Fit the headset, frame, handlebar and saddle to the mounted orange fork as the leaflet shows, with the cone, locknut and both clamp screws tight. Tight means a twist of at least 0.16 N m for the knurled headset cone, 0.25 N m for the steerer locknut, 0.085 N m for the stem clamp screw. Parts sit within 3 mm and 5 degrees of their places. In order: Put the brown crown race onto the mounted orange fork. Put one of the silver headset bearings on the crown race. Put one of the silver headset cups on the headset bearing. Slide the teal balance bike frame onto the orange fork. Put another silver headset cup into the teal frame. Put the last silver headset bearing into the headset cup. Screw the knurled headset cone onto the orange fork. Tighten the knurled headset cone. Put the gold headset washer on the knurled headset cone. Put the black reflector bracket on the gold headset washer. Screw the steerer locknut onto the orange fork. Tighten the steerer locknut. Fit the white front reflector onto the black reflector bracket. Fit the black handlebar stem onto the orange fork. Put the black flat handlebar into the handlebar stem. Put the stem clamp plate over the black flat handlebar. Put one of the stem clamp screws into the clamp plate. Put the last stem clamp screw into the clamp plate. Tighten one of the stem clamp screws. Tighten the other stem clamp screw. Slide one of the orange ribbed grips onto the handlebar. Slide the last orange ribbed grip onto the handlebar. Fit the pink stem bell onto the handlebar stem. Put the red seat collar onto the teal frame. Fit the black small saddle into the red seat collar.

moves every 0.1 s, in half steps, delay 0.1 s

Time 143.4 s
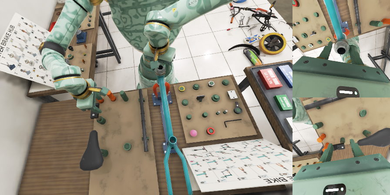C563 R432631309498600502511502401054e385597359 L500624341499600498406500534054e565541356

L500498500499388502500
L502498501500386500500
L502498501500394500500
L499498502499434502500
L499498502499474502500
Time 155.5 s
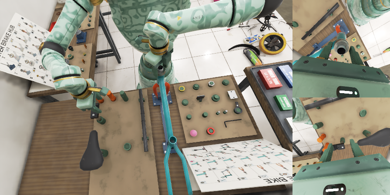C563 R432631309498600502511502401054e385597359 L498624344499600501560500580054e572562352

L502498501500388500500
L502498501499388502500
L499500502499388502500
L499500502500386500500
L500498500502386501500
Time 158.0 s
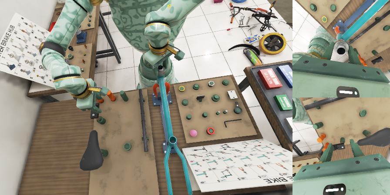C563 R432631309498600502511502401054e385597359 L502624342501600497420499440044e558530360

L499498502500584500500
L499498502500584500500
L500500500500580500500
L500500500500552500500
hold
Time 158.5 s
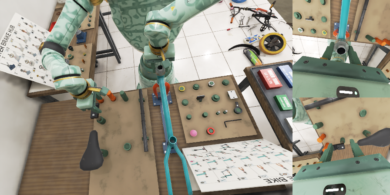C563 R432631309498600502511502401054e385597359 L501624341499600497400499506044e564538357

hold
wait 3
L501500503500504500515
L501500503500504500511
hold
hold
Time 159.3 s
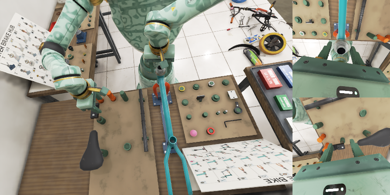C563 R432631309498600502511502401054e385597359 L501624341499600497400499509056e565539357

hold
hold
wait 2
L499470502
L502444505
L506438519
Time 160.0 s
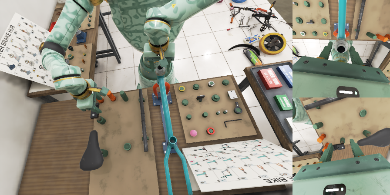C563 R432631309498600502511502401054e385597359 L501620341499600497400499510054e565537357

L512452538
L521490560500502500500
L529528574
L535552563
L537562546503502499500
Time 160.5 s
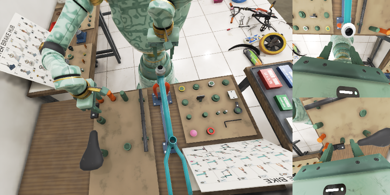C563 R432631309498600502511502401054e385597359 L506617354499600497401499511054e570530362

L540576527
L544590516500502500500e529562479
L546600506500502500500
L546602499500502500500
L543602495500504500500
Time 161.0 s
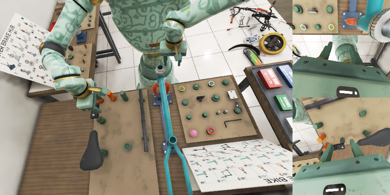C563 R432631309498600502511502401054e385597359 L517640359499600498401499512054e576543358

L542600493
L544598489500502500500e549602505
L545598487500502500500e561616518
L544602489e551618527
L539598491497502501500e543606534
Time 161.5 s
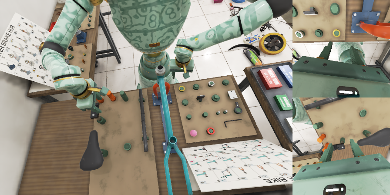C563 R432631309498600502511502401054e385597359 L528667356499600499401499515054e586568358

L526584493e525584529
L515568497
L505538498
hold
L500500500
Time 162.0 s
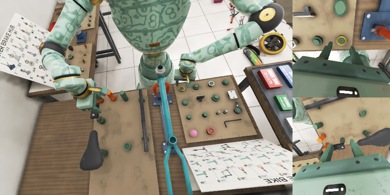C563 R432631309498600502511502401054e385597359 L533684355499600498401499516054e592587363

hold
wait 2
L499522497
L499544497
L499548497
L499538497
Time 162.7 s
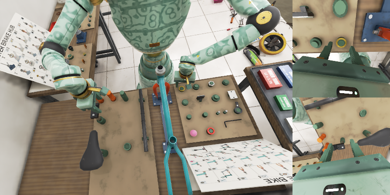C563 R432631309498600502511502401054e385597359 L533689355499600498401499515054e591591364

L500522500
hold
hold
hold
L500498500500500500460
L500498500501500498460
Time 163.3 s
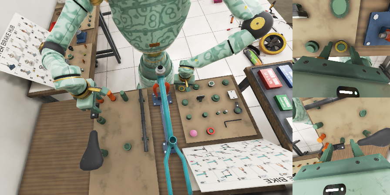C563 R432631309498600502511502401054e385597359 L533694355498600498401499516054e589594364

L500498500500500500460
L499500502500500500490
L499500502500500500490
L499500502500500500490
hold
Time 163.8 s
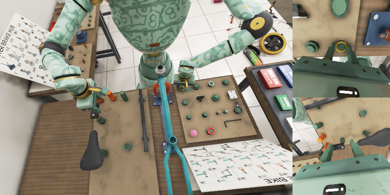C563 R432631309498600502511502401054e385597359 L533694355499600498401499516037e589594364

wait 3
L500482500
L500466500
L500452500
L501450503
L502464501
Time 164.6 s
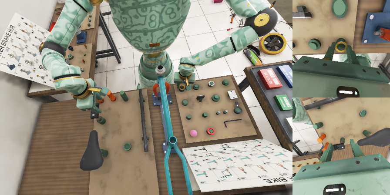C563 R432631309498600502511502401054e385597359 L533688355499600498401499516037e591591364

hold
hold
hold
L493466496497500501500
L486432493496500500500
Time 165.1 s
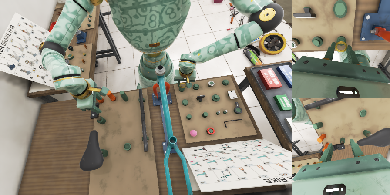C563 R432631309498600502511502401054e385597359 L533683355499600498401499516037e592588363

L481410493494500499500
L481408493493500501500e496432487
L481412493495500502500e498430490
L481414493496500500500e495436493
L480406492494500499500
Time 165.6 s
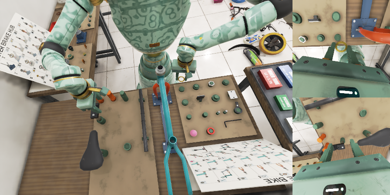C563 R432631309498600502511502401054e385597359 L528660352498600492401499516037e592573361

L476396490493500501500
L474390489493500501500
L474390489493500501500
L472390490493500501500
L468392488493500501500
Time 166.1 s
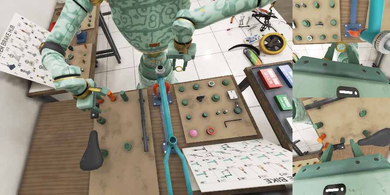C563 R432631309498600502511502401054e385597359 L522632350497599485401499516037e590553361

L459394483493500501500
L448404478493500501500
L429434472492500503500
L417472468492500503500
L431512473493500501500
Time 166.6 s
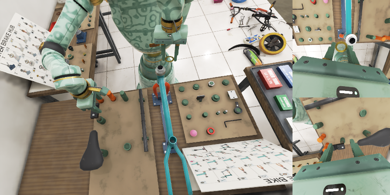C563 R432631309498600502511502401054e385597359 L508610344496598479401499515037e580535363

L459536483
L483532493
hold
hold
hold
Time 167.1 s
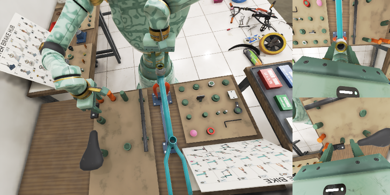C563 R432631309498600502511502401054e385597359 L500615341496597476401500515037e569537358

hold
L500500500
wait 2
L500508504
L503514506499502502500
L503514504
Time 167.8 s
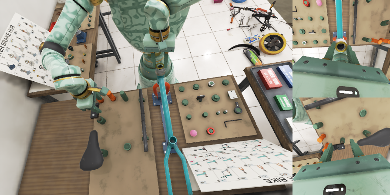C563 R432631309498600502511502401054e385597359 L500616341496597476401500516037e569537358

L502510501
L499506497
L498502495503500499500
L500502496513498498500
L499502497522498498500
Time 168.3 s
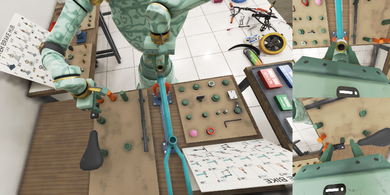C563 R432631309498600502511502401054e385597359 L500618341496597478401499516037e570539357

L499504497529500497500
L498504499527502496500
L500504500517500498500
L500506500
L502504501
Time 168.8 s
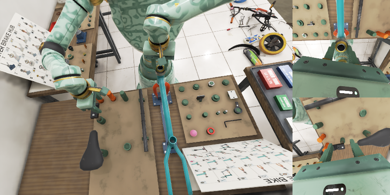C563 R432631309498600502511502401054e385597359 L500620341498600498401499516037e568543356

hold
hold
L500504500
L500508500
hold
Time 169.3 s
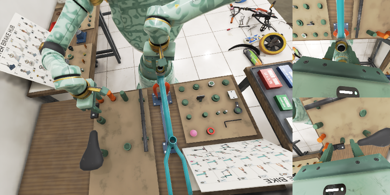C563 R432631309498600502511502401054e385597359 L500621341498600498401499516037e569543356

L499502502
hold
hold
L500502500500500500515
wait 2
L501498503
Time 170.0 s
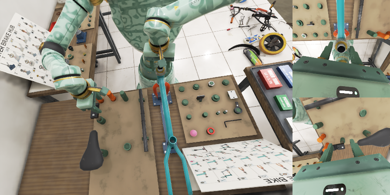C563 R432631309498600502511502401054e385597359 L500621341499600498401499515052e568544355

hold
hold
hold
L500472500
L506446501
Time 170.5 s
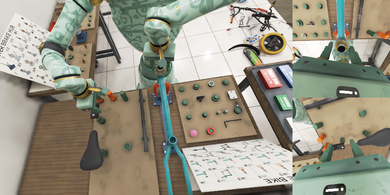C563 R432631309498600502511502401054e385597359 L501621341499600498401499515052e568544355

L532440494500498500500
L566456487500496500500
L592478478500496500500e580504528
L606498474501494498500
L607512477501494498500
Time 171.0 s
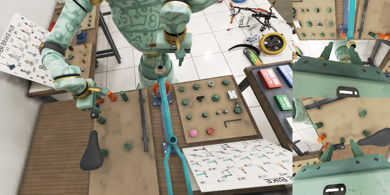C563 R432631309498600502511502401054e385597359 L515610337498600497401498513052e580539361

L599520479501494498500
L589526481501494498500
L581534483500494500500
L586546482500494500500
L589554481499494497500
